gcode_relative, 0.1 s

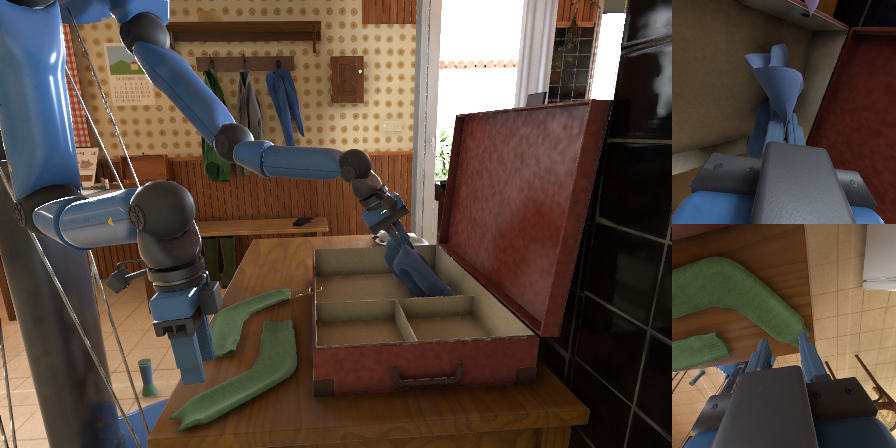R 327 -375 73, 9 0 -100, 0 -100 0, 40. L 706 -31 122, 53 0 -85, 85 0 53, 8. Base. Camera 501 -848 388, 5 97 -24, 100 -6 -2

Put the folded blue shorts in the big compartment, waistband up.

T2 G91 G1 X-8.1 Y-0.4 Z-3.4 A-0.1 B-0.3 C0.0 S6.4
